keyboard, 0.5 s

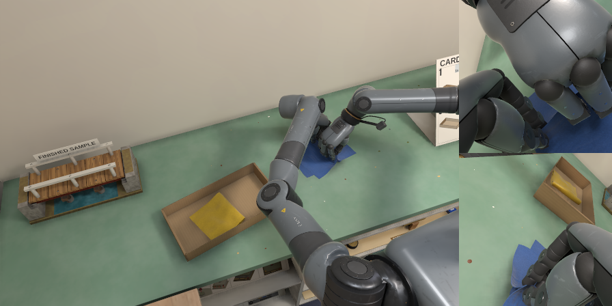R 280 984 776, 0 100 0, -88 0 -47, 0, tips 16 35 123, 24 48 124, 6 48 124, -13 48 121. L 238 984 855, 0 100 0, -88 0 -48, 0, tips 16 -37 125, 24 -52 125, 6 -52 126, -13 -48 121. Camera 1027, -5 77 63, 100 7 0

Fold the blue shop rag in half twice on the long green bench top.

R> r4 thumb 0 -2 1 index 1 2 2 middle 0 3 1 ring 1 2 0 L> r5
